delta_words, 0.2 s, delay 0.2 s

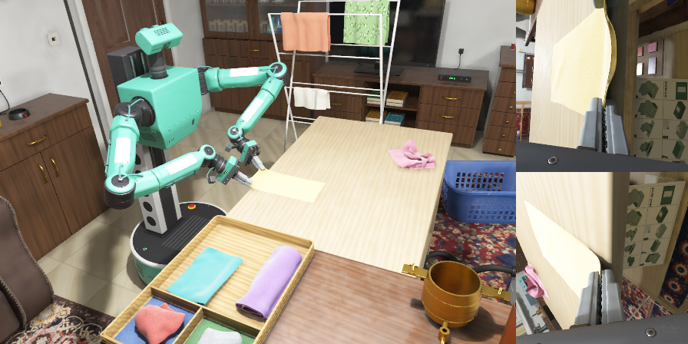R -96 868 1402, 80 60 -8, -58 80 15, 2. L -42 871 1512, 52 45 -72, -34 89 31, 2. Base. Camera 1668, -3 51 86, 100 7 0

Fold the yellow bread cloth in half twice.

R up 34 near 2 tipaway 8 cw 3 tipright 1 close 2 L right 4 up 38 near 4 ccw 2 tipleft 13 close 2 B500500500
